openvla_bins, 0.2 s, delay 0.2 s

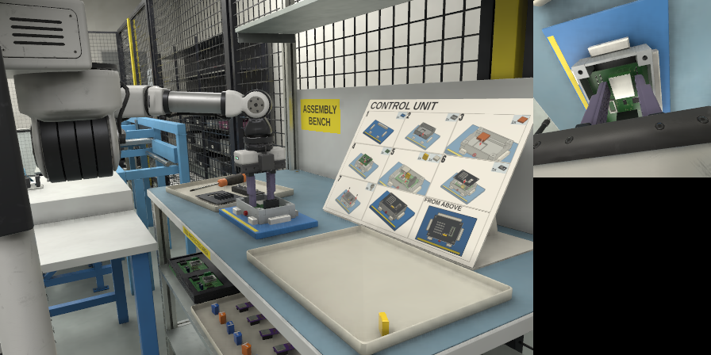R -11 53 985, 5 98 20, 90 -13 42, 36. Base. Camera 1145, -5 -98 -20

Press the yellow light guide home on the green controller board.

127 114 124 128 128 128 84 128 128 128
